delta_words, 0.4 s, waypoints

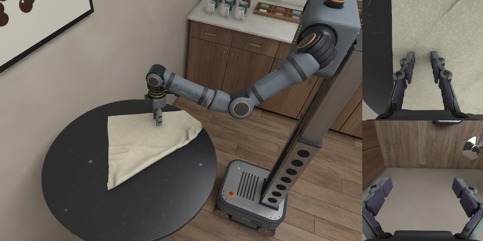R 372 490 1387, 0 100 0, -38 0 -93, 106. L -59 807 765, 0 100 0, 35 0 -94, 30. Camera 1908, 4 73 69, 100 -5 0

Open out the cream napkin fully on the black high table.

R left 1 open 1 L left 3 up 8 near 1 tipnear 1 tipleft 3 open 1
